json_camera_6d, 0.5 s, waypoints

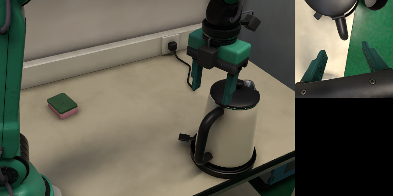R 134 -16 665, 0 80 60, 73 42 -55, 66. Camera 671, 0 -80 -60
{"arm": {"position": [0.134, -0.016, 0.665], "rotation": [0.687, -0.439, 0.579, 0.726, 0.416, -0.547], "gripper": 0.066}}

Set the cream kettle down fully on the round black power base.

{"done": true}
